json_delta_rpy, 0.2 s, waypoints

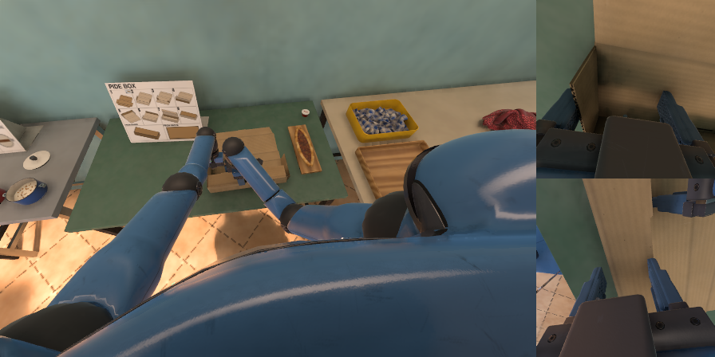R 508 -26 81, 4 0 -100, 99 -16 4, 57. L 591 85 19, -28 8 -96, -18 -98 -3, 93. Base. Camera 86 -19 800, 46 -15 -88, -31 -95 0

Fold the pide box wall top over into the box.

{"right": {"position": {"x": -2.1, "y": -0.2, "z": -9.1}, "rotation": {"roll": 0.2, "pitch": 2.5, "yaw": 0.0}, "grip": 0.60}, "left": {"position": {"x": -7.5, "y": 2.4, "z": -15.2}, "rotation": {"roll": 2.6, "pitch": 0.8, "yaw": -0.2}, "grip": 1.00}, "base": {"forward": -0.1, "left": 0.1, "turn_left": 0.0}}
